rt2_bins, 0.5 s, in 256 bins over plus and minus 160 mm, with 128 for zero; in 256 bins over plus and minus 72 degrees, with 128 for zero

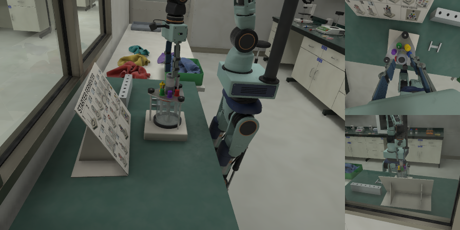R 368 200 286, 0 0 -100, 43 -90 0, 50. Base. Camera 429 1184 642, -7 -86 -50, -100 4 8

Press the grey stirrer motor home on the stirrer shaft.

0 117 124 176 128 128 128 89 128 128 128
